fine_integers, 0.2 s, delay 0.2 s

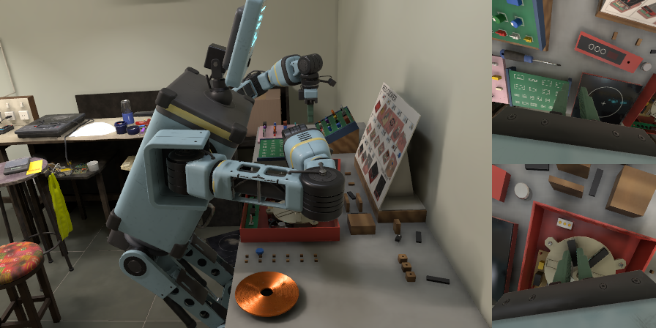R 383 -28 70, 19 10 -98, 50 -87 1, 13. L 409 383 196, 0 0 -100, -1 -100 0, 21. Base. Camera 323 -1150 673, -11 91 -39, 99 9 -7
38290,-2846,6973,-29757,-8002,-3169,1270,40905,38327,19553,31388,-118,-73,2070,0,0,0

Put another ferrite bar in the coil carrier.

37788,-3099,6196,-29619,-8084,-3075,0,40880,38338,19541,31387,-119,-74,2070,1,2,0
